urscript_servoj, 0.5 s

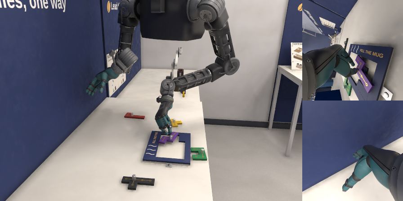R joints 3 11 -46 118 -40 -108 150, 437 -120 238, 74 8 -67, -11 -97 -24, 96, tips 15 -12 123, 21 106 124, 4 106 125, -13 107 122. L joints -36 9 -30 114 -61 -63 39, 271 188 56, 5 52 -86, -100 0 -5, 2, tips 15 -35 124, 16 -60 125, 7 -43 69, -10 -41 62. Torso joints 528. Base. Camera 1133 775 589, -73 -59 -34, -62 78 -1
servoj([0.0462, 0.1902, -0.8090, 2.0645, -0.7033, -1.8890, 2.6116]) # right
rq_move(0) # right
set_thumb([0.015, -0.012, 0.123]) # right
set_index([0.021, 0.106, 0.124]) # right
set_middle([0.004, 0.106, 0.125]) # right
set_ring([-0.013, 0.107, 0.122]) # right
servoj([-0.6272, 0.1563, -0.5227, 1.9883, -1.0595, -1.1029, 0.6788]) # left
rq_move(251) # left
set_thumb([0.015, -0.035, 0.124]) # left
set_index([0.016, -0.060, 0.125]) # left
set_middle([0.007, -0.043, 0.069]) # left
set_ring([-0.010, -0.041, 0.062]) # left
set_torso([0.528])
set_base([0.000, 0.000, 0.0000])

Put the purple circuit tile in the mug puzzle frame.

servoj([0.0457, 0.1904, -0.8088, 2.0616, -0.7031, -1.8865, 2.6136]) # right
servoj([-0.6574, 0.3487, -0.5303, 2.1199, -0.8618, -0.9923, 0.5353]) # left
rq_move(220) # left
set_thumb([0.015, -0.027, 0.124]) # left
set_index([0.015, -0.066, 0.125]) # left
set_middle([0.006, -0.044, 0.073]) # left
set_ring([-0.010, -0.040, 0.066]) # left
